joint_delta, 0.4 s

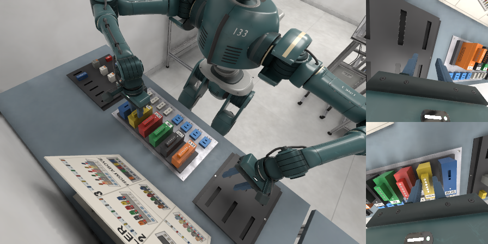R joints 94 29 -96 99 93 -85 70, 452 -85 77, 0 0 -100, 0 -100 0, 28. L joints 87 86 -95 118 -84 60 -149, 408 330 63, 26 -33 -91, 0 -94 34, 46. Torso joints 381. Base. Camera 689 272 668, -46 -29 -84, -66 74 11

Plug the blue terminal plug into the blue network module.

R519516516506520477490500 L500500500500500500500500 B500500500
